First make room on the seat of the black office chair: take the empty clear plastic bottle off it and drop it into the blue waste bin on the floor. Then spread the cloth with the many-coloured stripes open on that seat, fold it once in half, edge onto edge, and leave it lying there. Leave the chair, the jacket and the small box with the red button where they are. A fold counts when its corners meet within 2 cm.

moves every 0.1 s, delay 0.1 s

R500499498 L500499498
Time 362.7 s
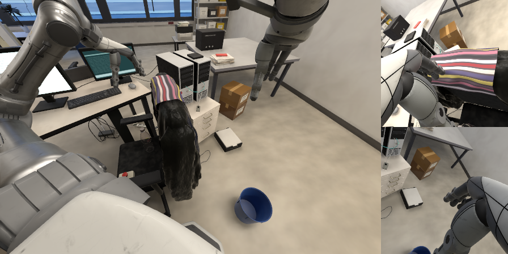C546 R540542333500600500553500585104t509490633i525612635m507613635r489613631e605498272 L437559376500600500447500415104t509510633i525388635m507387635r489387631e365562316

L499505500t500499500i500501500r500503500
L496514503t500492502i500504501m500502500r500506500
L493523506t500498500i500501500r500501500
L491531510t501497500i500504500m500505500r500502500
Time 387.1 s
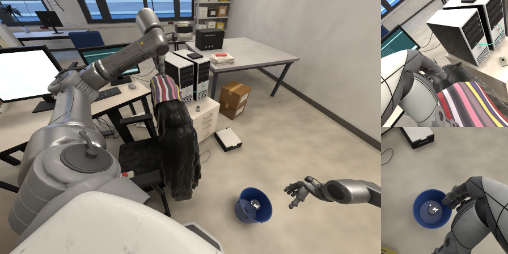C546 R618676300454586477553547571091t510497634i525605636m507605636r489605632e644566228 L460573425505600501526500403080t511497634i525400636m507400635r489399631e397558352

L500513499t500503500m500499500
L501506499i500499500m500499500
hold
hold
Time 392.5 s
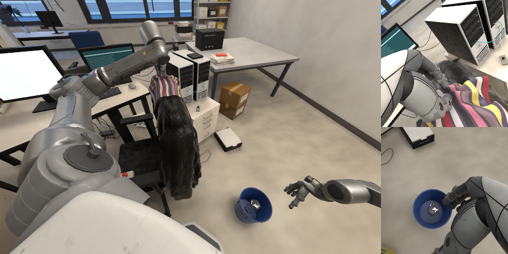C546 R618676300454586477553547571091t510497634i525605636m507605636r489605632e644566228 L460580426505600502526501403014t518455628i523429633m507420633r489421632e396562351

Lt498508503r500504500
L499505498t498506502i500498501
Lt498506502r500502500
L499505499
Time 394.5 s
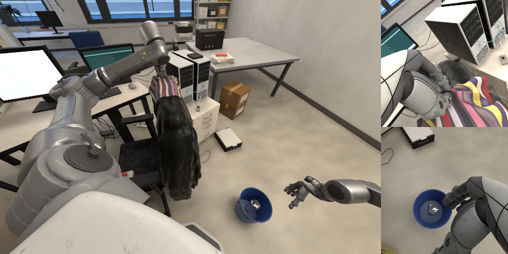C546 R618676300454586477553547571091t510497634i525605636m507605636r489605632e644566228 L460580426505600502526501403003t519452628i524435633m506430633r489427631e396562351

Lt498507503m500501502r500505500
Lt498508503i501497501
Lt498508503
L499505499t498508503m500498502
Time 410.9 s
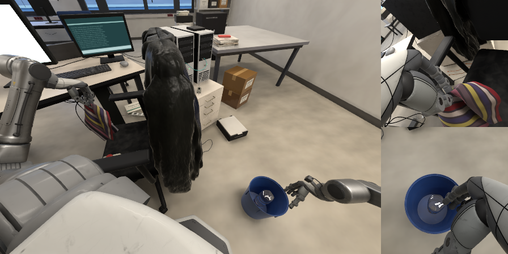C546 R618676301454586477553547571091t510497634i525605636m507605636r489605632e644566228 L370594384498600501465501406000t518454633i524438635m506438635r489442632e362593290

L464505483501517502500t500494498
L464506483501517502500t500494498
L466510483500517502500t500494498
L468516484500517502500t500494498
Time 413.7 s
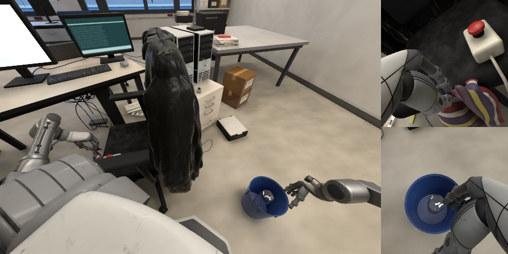C546 R618676301454586477553547571091t510497634i525605636m507605636r489605632e644566228 L345666367500600500411500454000t518454633i524438635m506438635r489442632e369606288

Lt500494498
Lt500494498
Lt500494498
Lt500494498
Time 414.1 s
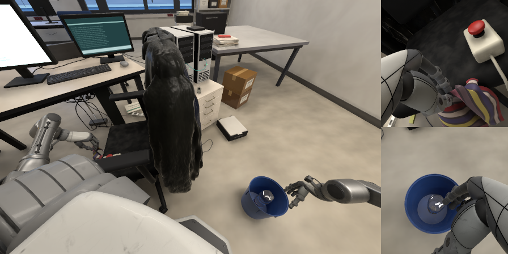C546 R618676301454586477553547571091t510497634i525605636m507605636r489605632e644566228 L345666367500600500411500454000t518454633i524438635m506438635r489442632e369606288

Lt500494498
Lt500494498
Lt500494498e489486497
L500498500t500494498e480470494
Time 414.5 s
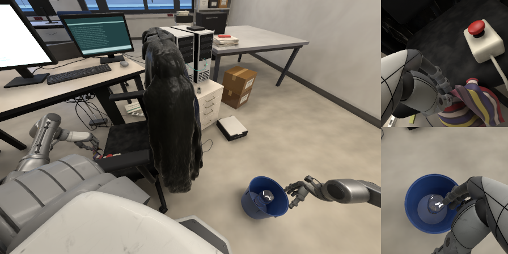C546 R618676301454586477553547571091t510497634i525605636m507605636r489605632e644566228 L345666367500600500411500455000t518454633i524438635m506438635r489442632e369606288

Lt500494498e479463496
Lt500494498e481459500
Lt500494498e484458504
Lt500494498e488460510
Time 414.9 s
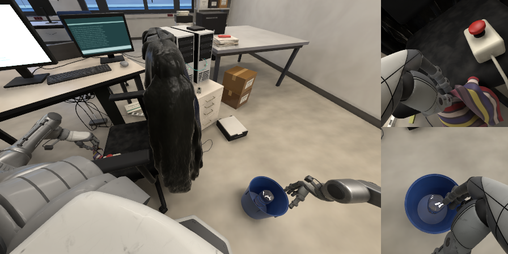C546 R618676301454586477553547571091t510497634i525605636m507605636r489605632e644566228 L345666367499600500411499455000t518454633i524438635m506438635r489442632e360591286

Lt500494498e492462514
L500498499t500494498e495464520
Lt500494498e499467521
Lt500494498e501475521
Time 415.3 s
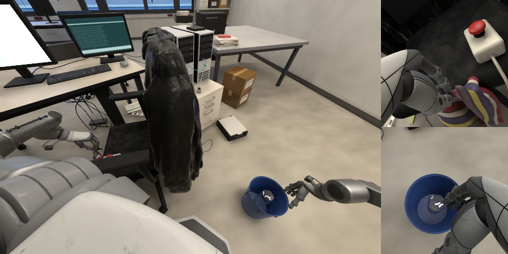C546 R618676301454586477553547571091t510497634i525605636m507605636r489605632e644566228 L345666367500600500411500455000t518454633i524438635m506438635r489442632e356574292

Lt500494498
Lt500494498e501497505
Lt500494498
L500499499t500494498
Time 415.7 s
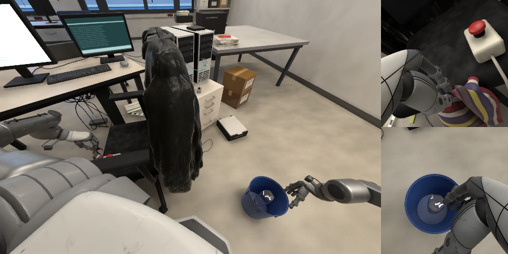C546 R618675301454586477553547571091t510497634i525605636m507605636r489605632e644566228 L345666367500600500411500454000t518454633i524438635m506438635r489442632e357567297

Lt500494498
Lt500494498
Lt500494498
Lt500494498
Lt500494498
Lt500494498
L502500503t500494498
L506502513t500494498
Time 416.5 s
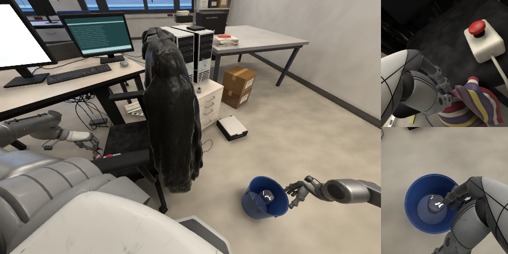C546 R618676301454586477553547571091t510497634i525605636m507605636r489605632e644566228 L345666367500600500411500455000t518454633i524438635m506438635r489442632e357567298

L509505521t500494498
L510507526t500494498
L512506528t500494498
L513505528t500494498e514514525
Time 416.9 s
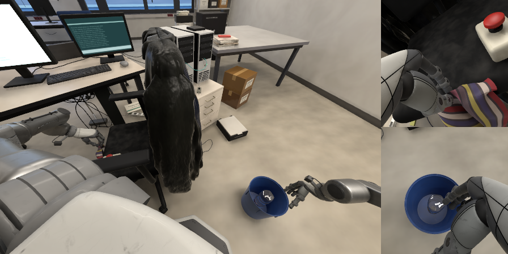C546 R618676301454586477553547571091t510497634i525605636m507605636r489605632e644566228 L349669377500600500411500455000t518454633i524438635m506438635r489442632e360573304

L514505527t500494498
L515503527t500494498
L516503527t500494498
L518502526t500494498
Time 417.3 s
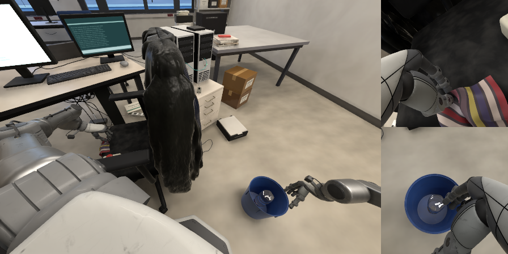C546 R618676301454586477553547571091t510497634i525605636m507605636r489605632e644566228 L355671389500600500411500455000t518454633i524438635m506438635r489442632e367579314

L520501525t500494498
L521500524500501500500t500494498i500505499
L523500521500502500500t500494498
L526500518501504501500t500494498r500501500
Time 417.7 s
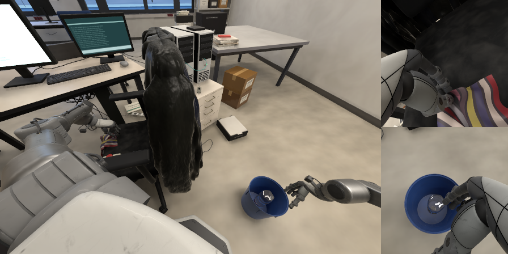C546 R618676301454586477553547571091t510497634i525605636m507605636r489605632e644566228 L364673401501600499410500456000t518454633i524439635m506438635r489442632e374584323

L529499514501505501500t500493497i499505498m500504498
L531499510500505500500t500493497e505499507
L531498508500505500500t500493497i499505498
L531498506501506500500t500493498
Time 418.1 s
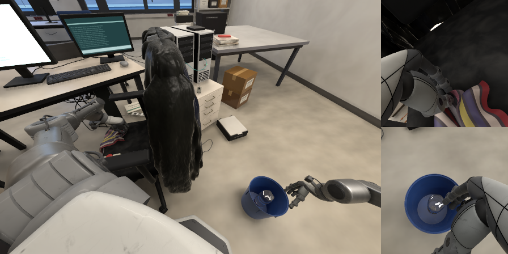C546 R618675301454586477553547571091t510497634i525605636m507605636r489605632e644566228 L375673406500600499408500461000t518454633i524439635m507438635r489443632e377585327

L532498504501506500500t500493498
L532498502500505499500t500493498
L532499501500504499500t500493498
L532499499500504500500t500493498
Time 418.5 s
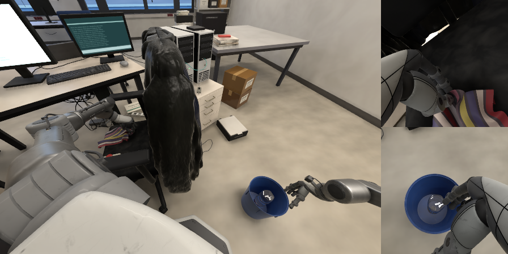C546 R618675301454586477553547571091t510497634i525605636m507605636r489605632e644566228 L389673408500600500405499469000t518454633i524439635m507438635r489443632e378585327

L533499498500503500500t500493498
L532498497501502499500t500493498e499497500
L532499496501502499500t500493497
L532499496500502500500t500493497
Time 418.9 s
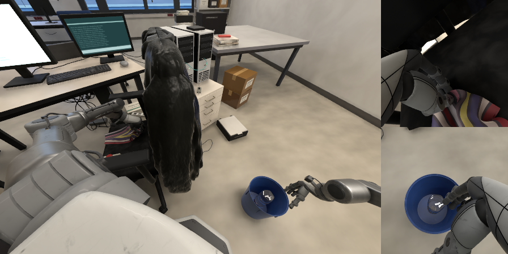C546 R618675301454586477553547571091t510497634i525605636m507605636r489605632e644566228 L404673408500600500404499474000t518454633i524438635m507438635r489443632e377584327

L533499496500502500500t500493497
L532499496t500493498
L530499496500502499500t500493498
L526498497t500493498
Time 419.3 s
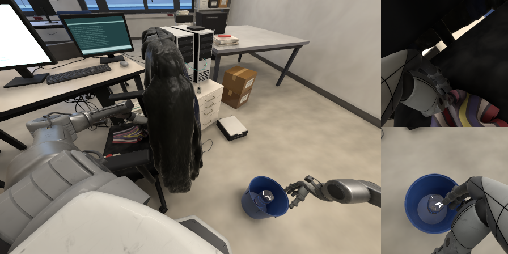C546 R618676301454586477553547571091t510497634i525605636m507605636r489605632e644566228 L419673406499600500403499477000t518454633i524439635m507438635r489443632e377584328

L518499498t500493497
L508499498t500493497
L502498499t500493497
Lt500493498
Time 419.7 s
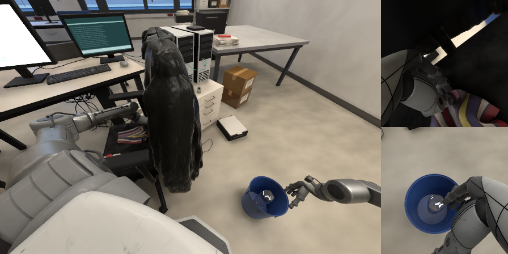C546 R618675301454586477553547571091t510497634i525605636m507605636r489605632e644566228 L426673406500600499403500478000t518454633i524439635m507438635r489443632e378584329

Lt500493498
L500499499t500493498
Lt500495498m500503499r500499500
Lt499503500i500499500m500498500r500494500
Lt498513501i500492500m500492500r500492499
Lt497516501i501489500m500491500r500488500
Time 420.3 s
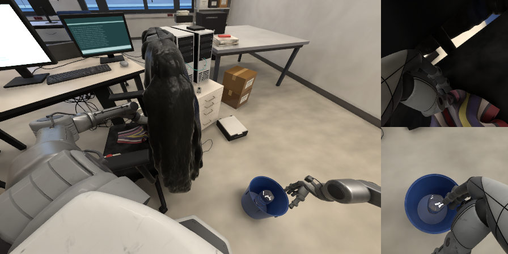C546 R618675301454586477553547571091t510497634i525605636m507605636r489605632e644566228 L426673406500600499403500478001t518455633i524439635m507437635r489441632e378584329

Lm500493500r500491500
Lr500493500
hold
hold
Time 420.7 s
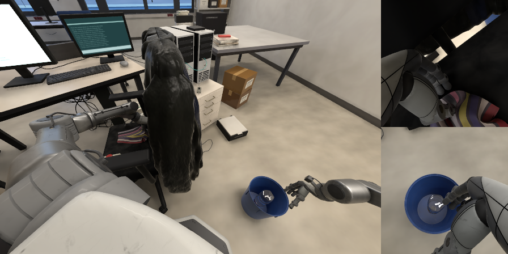C546 R618675301454586477553547571091t510497634i525605636m507605636r489605632e644566228 L426673406500600499403500478026t515470634i525428635m507428635r489429631e378584329

L500493499t500501500m500499500r500498500
L500482499e496486502
L498471499500499500500t500503500i500498500m500497500r500498500
L495461497500497500500
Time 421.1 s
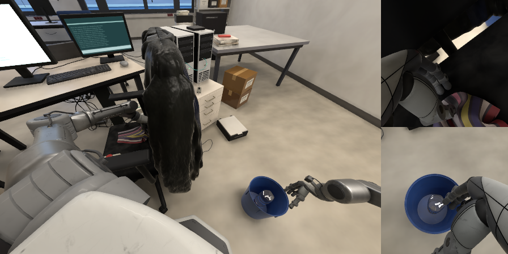C546 R618675301454586477553547571091t510497634i525605636m507605636r489605632e644566228 L426670406500600500403500478028t515471634i525428635m507427635r489426631e377581328

L488460495500492500500
L480467493500486500500
L474476491500483499500
L473482490500482499500e489460488
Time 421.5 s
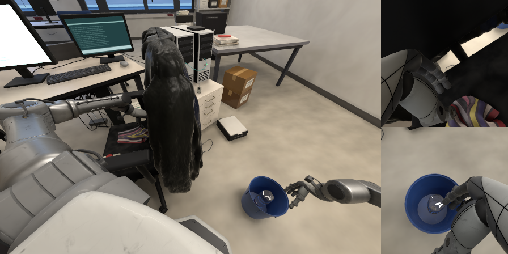C546 R618676301454586477553547571091t510497634i525605636m507605636r489605632e644566228 L420655404499600500406499466032t515474634i525426635m507425635r489425631e370566324

L473486490500482500500e494458492
L474487490500482500500
L473487490500482500500
L472486490500482500500
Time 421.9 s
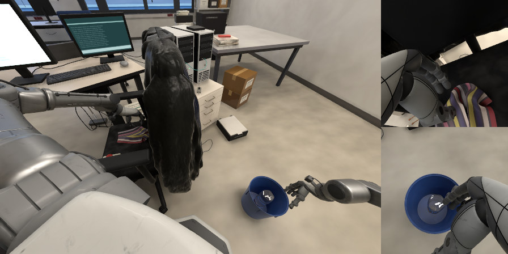C546 R618675301454586477553547571091t510497634i525605636m507605636r489605632e644566228 L408648400500600500419500441032t515474634i525426635m507425635r489425631e367546320

L476489491500484500500
L484493494500489500500
L490495495500493500500
L491495495500494500500
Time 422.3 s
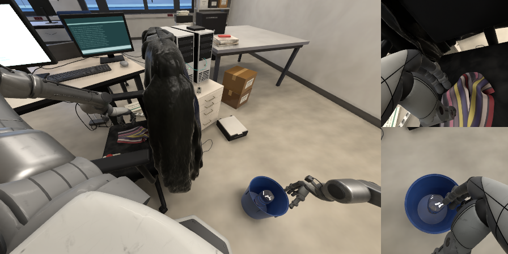C546 R618675301454586477553547571091t510497634i525605636m507605636r489605632e644566228 L399644398500600500434500425032t515474634i525426635m507425635r489425631e370531320

L493495496500495500500
L494495496500495500500e507490506
L492495495499494500500
L489494495500493501500
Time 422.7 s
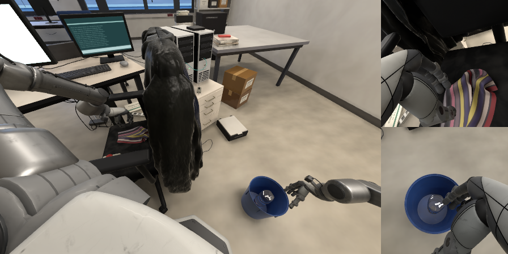C546 R618676301454586477553547571091t510497634i525605636m507605636r489605632e644566228 L395644396501600501442501419032t515474634i525426635m507425635r489425631e374526322

L488495494500492501500
L488494494500490500500
L486495492500489500500
L482497490500486500500
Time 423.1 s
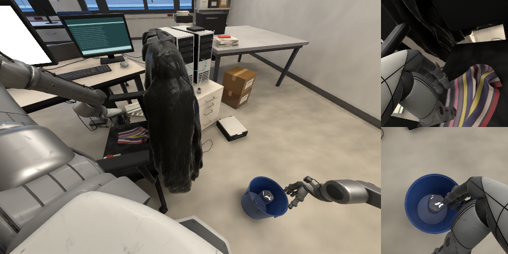C546 R618677301454586477553547571091t510497634i525605636m507605636r489605632e644567228 L391643395500600500453500412032t515474634i525426635m507425635r489425631e375523322

L479498490500483500500
L479499490500482500500
L479500489500482500500
L479500490500482500500
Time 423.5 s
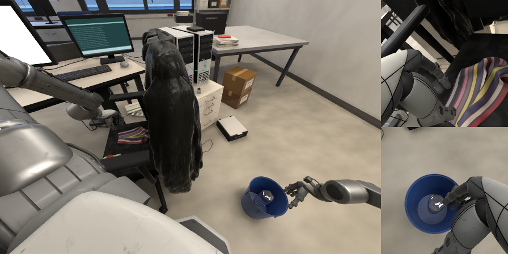C546 R618677301454586477553547571091t510497634i525605636m507605636r489605632e644567228 L384643392500600500472500404032t515474634i525426635m507425635r489425631e376519322

L480500491501482501500
L482501491500483501500
L484500492500485500500
L487500494500488500500
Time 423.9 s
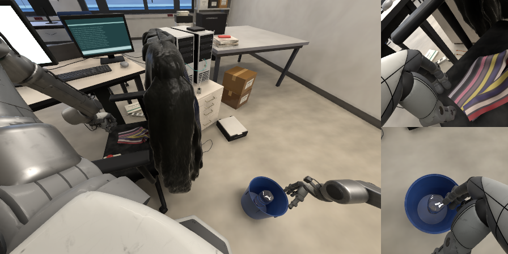C546 R618677301454586477553547571091t510497634i525605636m507605636r489605632e644567229 L374644388500600500503500400032t515474634i525426635m507425635r489425631e383516327

L491499495500491501500
L495499496
L499498498500499500500
hold
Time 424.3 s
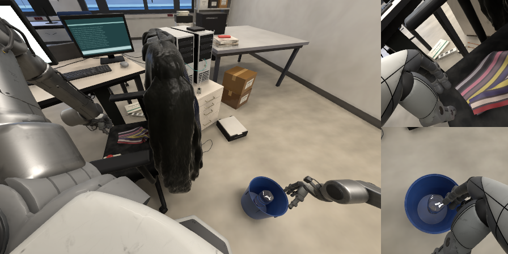C546 R618677301454586477553547571091t510497634i525605636m507605636r489605632e644567228 L370645387500600500516500401032t515474634i525426635m507425635r489425631e388515331

hold
L500499499
L501499499
L504501499500501498500e500502501
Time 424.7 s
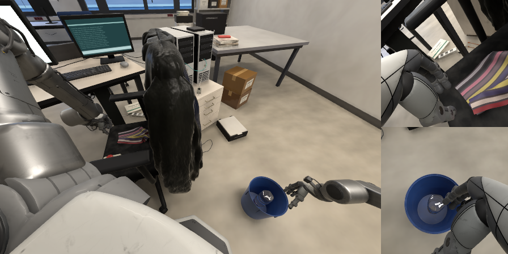C546 R618677301454586477553547571091t510497634i525605636m507605636r489605632e644567228 L370645387501600500517500401032t515474634i525426635m507425635r489425631e388515331

L508503498499503495500e496503498
L511506498497504493500
L515508497497504492500
L517509496496505491500e485511491
